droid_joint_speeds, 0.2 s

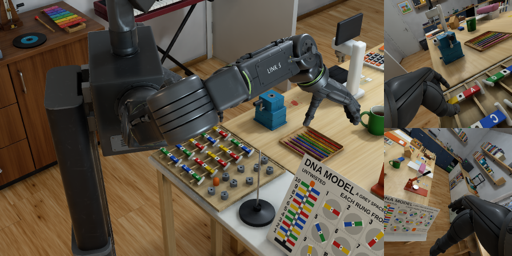R joints -7 126 25 120 102 -56 48, 461 -273 608, 0 0 -100, 100 0 0, 81, tips 13 -10 103, 18 89 104, 3 89 105, -11 90 102, -24 88 86. L joints -7 54 -21 56 122 -14 -34, 382 537 57, 16 -30 -94, -88 -48 0, 27, tips 13 -12 104, 13 -66 106, 6 -37 62, -8 -34 56, -17 -32 50. Torso joints 901. Base. Camera 28 -1148 1266, 12 80 -58, 98 -18 -4

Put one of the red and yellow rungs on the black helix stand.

[0.00, 0.00, 0.00, -0.01, 0.01, 0.00, -0.01, 0.00, 0.000, 0.000, 0.000, 0.000, 0.000, 0.000, 0.000, 0.000, 0.000, 0.000, 0.000, 0.000, 0.000, 0.000, 0.000, 0.16, -0.24, 0.10, -0.35, 0.10, -0.16, -0.40, 0.75, 0.000, -0.024, 0.000, 0.000, 0.025, 0.000, 0.000, 0.000, 0.000, 0.000, 0.000, 0.000, 0.000, 0.000, 0.000, -0.002, 0.000, 0.000, 0.00]
